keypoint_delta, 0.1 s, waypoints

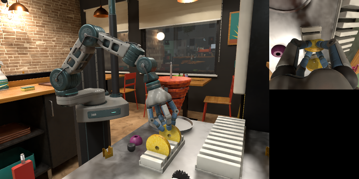R 124 287 699, 29 94 -19, 17 -24 -95, 25, tips 0 -23 158, 23 0 158, 0 21 159, -21 0 159. Base. Camera 382, 0 19 98, 100 3 0

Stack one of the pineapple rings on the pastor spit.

R497494501507496482500505519t500529482i459500470m500459469r541500469 B500500500
